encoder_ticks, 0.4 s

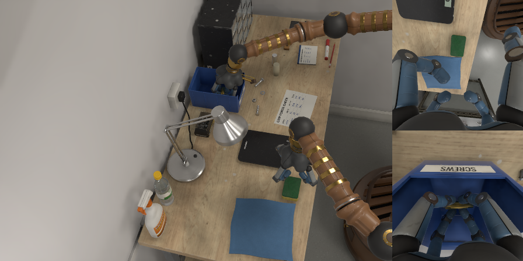R joints 11 71 -76 43 57 -70 -13, 975 -100 53, 31 1 -95, 66 72 22, 22, tips 0 -20 177, 18 -3 176, -3 21 176, -22 4 177. L joints 71 79 -85 123 82 -98 102, 571 354 206, 4 0 -100, -62 -78 -2, 147, tips 0 132 168, 34 0 132, 0 -35 132, -34 0 132. Torso joints 407. Camera 495 1227 1710, 26 -53 -81, -95 -28 -13
2169,2861,1187,2536,2702,1255,1900,22,0,-20,177,18,-3,176,-3,21,176,-22,4,177,2852,2952,1080,3444,2979,928,3210,147,0,132,168,34,0,132,0,-35,132,-34,0,132,407

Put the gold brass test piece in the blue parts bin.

2156,2844,1189,2508,2690,1284,1894,6,-3,-4,168,1,12,165,13,3,165,1,-13,162,2852,2952,1080,3444,2979,928,3210,147,0,131,169,34,0,132,0,-35,132,-34,0,132,408
